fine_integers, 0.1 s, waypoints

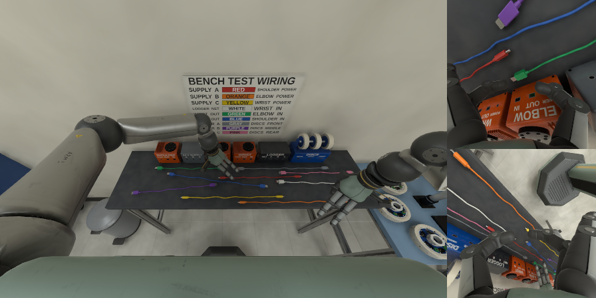R 344 -404 155, 5 17 -98, -81 58 6, 19, tips 0 -19 129, 23 100 131, 0 17 131, -23 100 131. L 549 25 47, 11 -15 -98, 59 81 -6, 42, tips 0 31 129, 23 -103 129, 0 -29 131, -23 -103 129. Base. Head 0 51. Camera 131 -3 706, 63 0 -78, 0 -100 0
34368,-40392,15466,-13679,26873,1938,1870,0,-1898,12864,2303,10028,13127,0,1741,13073,-2303,10029,13126,54923,2500,4728,9133,28453,-1653,4209,0,3080,12897,2303,-10262,12897,0,-2898,13083,-2303,-10262,12897,0,0,0,17,8902

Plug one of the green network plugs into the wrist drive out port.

34399,-40327,15484,-13534,26937,2035,1815,0,-1858,12801,2303,10391,12809,0,1768,13087,-2303,10391,12809,55620,3167,1008,8065,28661,-1501,4030,0,2949,12904,2303,-10314,12839,0,-2823,13083,-2303,-10314,12839,-15,-21,-1,119,8713
